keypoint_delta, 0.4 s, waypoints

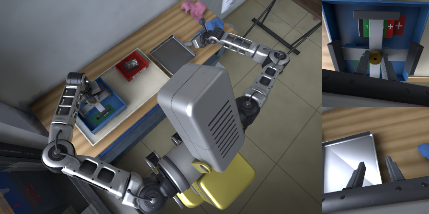R 223 854 713, -44 77 47, 72 -1 69, 48. L -281 837 321, 0 100 0, 84 0 53, 27. Base. Camera 1746, 6 94 33, 100 -6 0

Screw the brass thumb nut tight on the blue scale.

R500499499500501500500501500 L500500498479500466521500529 B500500500
